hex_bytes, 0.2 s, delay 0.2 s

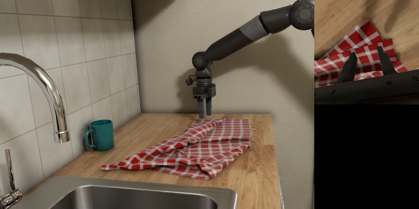R 176 331 1288, 0 100 0, 62 0 78, 45. Camera 369, -2 21 98, 100 7 0

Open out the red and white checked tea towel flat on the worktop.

7F57F685D800800800A22
